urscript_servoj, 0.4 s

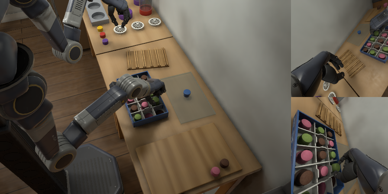R joints -39 4 12 93 1 -53 -30, 465 -3 49, 29 -16 -94, 62 78 6, 13, tips 15 26 124, 15 66 125, 6 43 71, -10 40 64, -21 39 58. L joints 19 19 22 117 27 -112 -45, 399 325 211, 0 0 -100, -94 33 0, 13, tips 15 -33 124, 24 -61 126, 6 -61 126, -10 -40 66, -22 -39 59. Torso joints 726. Base. Camera 249 -578 852, 18 59 -79, 96 -29 0
servoj([-0.6814, 0.0780, 0.2011, 1.6163, 0.0159, -0.9180, -0.5293]) # right
rq_move(220) # right
set_thumb([0.015, 0.026, 0.124]) # right
set_index([0.015, 0.066, 0.125]) # right
set_middle([0.006, 0.043, 0.071]) # right
set_ring([-0.010, 0.040, 0.064]) # right
set_little([-0.021, 0.039, 0.058]) # right
servoj([0.3262, 0.3298, 0.3812, 2.0372, 0.4656, -1.9574, -0.7860]) # left
rq_move(220) # left
set_thumb([0.015, -0.033, 0.124]) # left
set_index([0.024, -0.061, 0.126]) # left
set_middle([0.006, -0.061, 0.126]) # left
set_ring([-0.010, -0.040, 0.066]) # left
set_little([-0.022, -0.039, 0.059]) # left
set_torso([0.726])
set_base([0.000, 0.000, 0.0000])

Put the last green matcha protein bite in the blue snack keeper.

servoj([-0.6803, 0.0690, 0.1986, 1.5840, 0.0173, -0.8750, -0.5281]) # right
rq_move(231) # right
set_thumb([0.015, 0.029, 0.124]) # right
set_index([0.015, 0.064, 0.125]) # right
set_middle([0.006, 0.043, 0.072]) # right
set_ring([-0.010, 0.041, 0.064]) # right
set_index([0.024, -0.060, 0.126]) # left
set_middle([0.006, -0.061, 0.125]) # left
